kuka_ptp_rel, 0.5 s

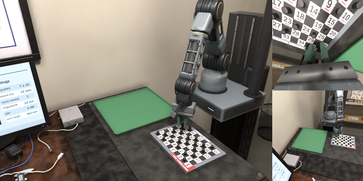R joints -24 24 130 0 25 -14, 372 141 834, 1 0 -100, 62 -79 0, 19. Torso joints 475. Base. Camera 936 817 1441, -39 -80 -45, -89 46 -4

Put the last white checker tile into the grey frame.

PTP_REL {A1 0.21, A2 -14.48, A3 0.46, A4 0.66, A5 13.87, A6 -0.67}
GRIP(70.9)
